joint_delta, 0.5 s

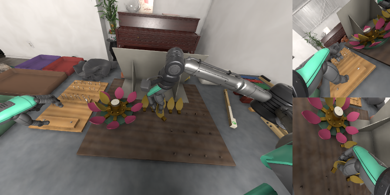R joints 80 60 -63 128 77 -96 38, 400 -177 94, -38 -23 -90, 82 36 -44, 0, tips 15 40 123, 23 53 125, 7 52 125, -11 43 56, -22 41 51. L joints 107 94 -107 127 96 -19 -16, 491 239 96, 33 -26 -91, -71 57 -42, 58, tips 15 -10 124, 24 -84 125, 6 -83 126, -10 -41 66, -21 -39 60. Torso joints 182. Base. Camera 173 -27 429, 67 -25 -70, -29 -95 6

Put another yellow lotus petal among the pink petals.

R526428502481524482399501t505532483i497485493m497483489r500500500l501499501 L500500500500501500499501t500500500i500499500m500500500r500500500l500499499 B500500500
